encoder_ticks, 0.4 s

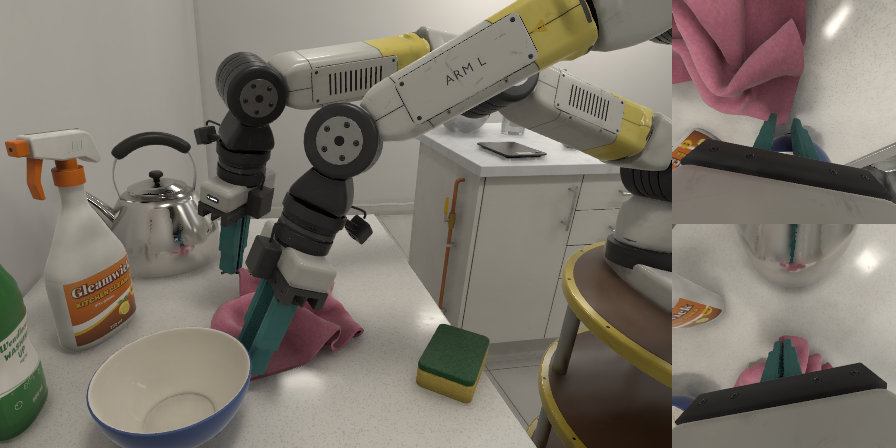R joints -1 63 17 38 -36 75 -130, 836 -137 970, 16 -16 -97, -57 -82 4, 4. L joints -18 49 -9 75 -17 37 39, 807 50 947, 40 6 -91, -26 96 -5, 26. Camera 791 474 1278, -17 -91 -38, -98 17 3
2034,2766,2242,2482,1637,2906,573,4,1848,2603,1945,2899,1850,2467,2490,26

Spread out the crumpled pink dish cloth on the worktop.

2049,2744,2243,2517,1639,2895,571,6,1857,2627,1946,2883,1852,2457,2487,21
